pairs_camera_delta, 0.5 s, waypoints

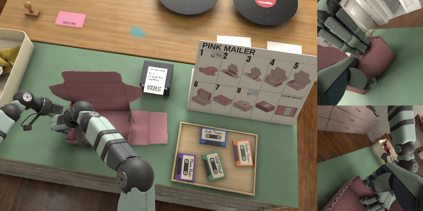R -333 93 1059, -2 36 93, -100 -4 -1, 0, tips 10 38 103, 17 37 104, 3 40 103, -10 38 102. L -335 66 1144, 20 41 89, -97 -1 22, 9, tips 12 -30 104, 18 -52 106, 3 -51 104, -10 -51 101. Base. Camera 1100, 1 -38 -92

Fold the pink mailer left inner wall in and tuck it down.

R: position x=+5 y=+8 z=+19 rotation rx=-1.4 ry=+1.0 rz=-0.1 thumb thumb_x=+3 thumb_y=+4 thumb_z=-1 index index_x=+0 index_y=-1 index_z=-1 middle middle_x=+1 middle_y=-4 middle_z=+0 ring ring_x=+0 ring_y=+0 ring_z=+0 | L: position x=+0 y=-2 z=+2 rotation rx=-0.1 ry=+0.2 rz=-0.3 grip=+16 thumb thumb_x=+0 thumb_y=+8 thumb_z=+0 index index_x=-1 index_y=-9 index_z=-1 middle middle_x=+0 middle_y=-7 middle_z=+0 ring ring_x=+0 ring_y=-7 ring_z=+0 | base forward=-1 left=+0 turn_left=+0.0
